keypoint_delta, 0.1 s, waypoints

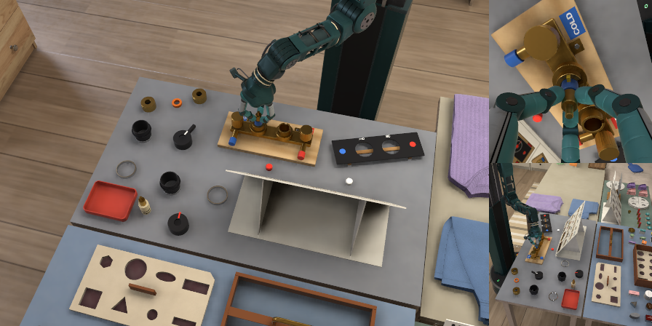R 0 1223 917, 1 100 0, 96 -1 29, 13, tips 0 -16 152, 13 7 152, -12 7 153. Base. Camera 1321, -3 85 53, 100 3 0

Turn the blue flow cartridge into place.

R500499500512500506488500494t500507497i493496496m510494495
